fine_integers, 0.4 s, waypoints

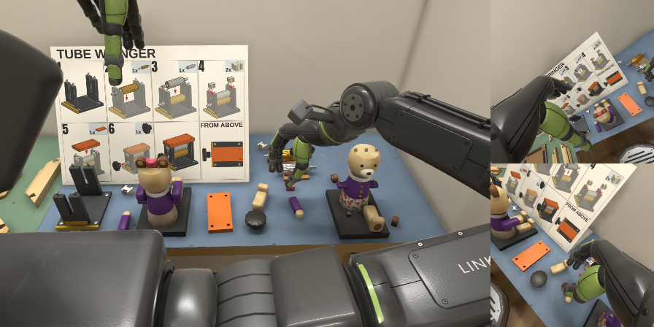R 404 -295 111, -11 26 -96, 93 38 -1, 33, tips 14 23 124, 24 71 125, 6 71 125, -9 41 66, -21 39 59. L 355 -64 361, 0 0 -100, -100 0 0, 96, tips 15 12 123, 21 -106 124, 4 -106 125, -13 -107 122, -28 -104 102. Camera -109 -205 546, 78 -3 -62, -4 -100 0
40389,-29539,11061,-16162,-24040,-2222,3338,1446,2295,12386,2363,7117,12503,607,7149,12520,-946,4062,6609,-2135,3866,5941,35514,-6361,36105,-22205,22196,30,9600,1504,1196,12310,2112,-10563,12425,402,-10617,12531,-1256,-10692,12153,-2815,-10435,10223

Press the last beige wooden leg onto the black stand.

42483,-26561,8991,-9723,-27029,-1295,3355,1471,2355,12389,2361,7122,12501,601,7119,12516,-947,4066,6624,-2116,3883,5893,35524,-6328,36108,-22215,22200,16,9600,1504,1196,12310,2112,-10563,12425,402,-10617,12531,-1256,-10692,12153,-2815,-10435,10223
